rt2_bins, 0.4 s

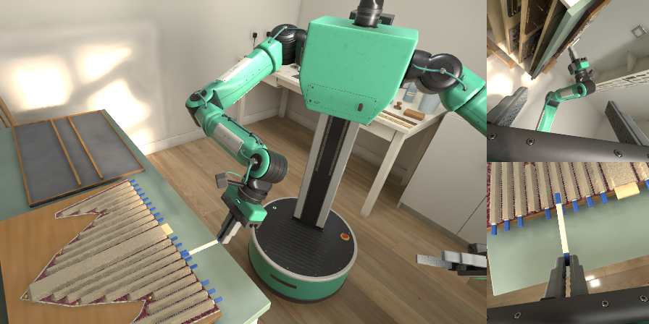R 719 -112 78, 43 -25 -87, -50 -86 0, 7. L 566 337 127, 26 -96 -8, 57 8 82, 110. Base. Camera 1128 102 628, -75 -33 -57, -46 89 8

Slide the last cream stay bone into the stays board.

0 136 165 121 128 128 128 255 128 128 128 128 128 128 0 128 128 128
